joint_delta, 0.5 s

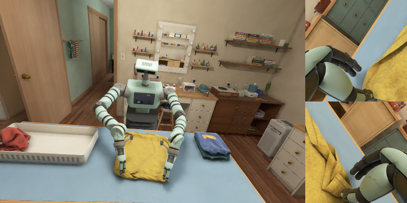R joints 88 39 -66 63 77 -64 53, 733 -121 850, 5 1 -100, 98 21 5, 29, tips 13 18 105, 18 59 105, 3 60 105. L joints 86 28 -45 40 75 -61 22, 773 123 847, 7 -3 -100, -94 34 -8, 37, tips 13 -14 105, 18 -64 106, 3 -64 105. Torso joints 159. Base. Camera 1287 -68 1514, -91 12 -41, 8 99 11

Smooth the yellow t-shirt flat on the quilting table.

R476483495480469534492500t500500500i500500500m500500500 L482474498454483554459501t499500500i500500500 B500500500
